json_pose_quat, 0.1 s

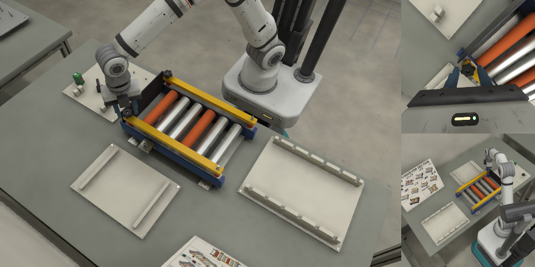R 555 -243 951, 0 0 -100, -79 61 -1, 43. Base. Camera 910 269 1722, -46 -29 -84, -56 83 2
{"arm": {"position": [0.555, -0.243, 0.951], "rotation": [0.001, -0.443, 0.896, -0.003], "gripper": 0.043}, "base": [0.000, 0.000, 0.000]}

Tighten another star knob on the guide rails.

{"arm": {"position": [0.555, -0.244, 0.951], "rotation": [0.002, -0.660, 0.751, -0.002]}}
